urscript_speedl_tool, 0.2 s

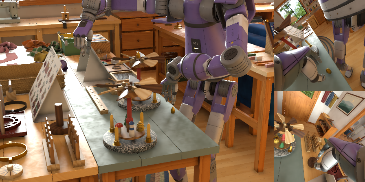R -227 373 1630, 0 100 0, -38 0 -93, 12, tips 15 28 124, 15 66 126, 6 44 74, -10 41 66. L 151 633 1718, 1 100 0, 31 0 -95, 39, tips 15 -20 124, 23 -74 125, 6 -74 125, -10 -40 66. Base. Camera 701, -1 32 95, 100 2 0

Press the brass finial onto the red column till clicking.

speedl(in_tool([0.000, 0.000, 0.000, 0.00, 0.00, 0.00]), a=5) # right
rq_move(223) # right
set_thumb([0.000, 0.000, 0.000]) # right
set_index([0.000, 0.000, 0.000]) # right
set_middle([0.000, 0.000, 0.000]) # right
set_ring([0.000, 0.000, 0.000]) # right
speedl(in_tool([0.000, -0.001, 0.047, 0.00, 0.00, 0.00]), a=5) # left
rq_move(151) # left
set_thumb([0.000, 0.000, 0.000]) # left
set_index([0.000, 0.000, 0.000]) # left
set_middle([0.000, 0.000, 0.000]) # left
set_ring([0.000, 0.000, 0.000]) # left
set_base([0.000, 0.000, 0.00])
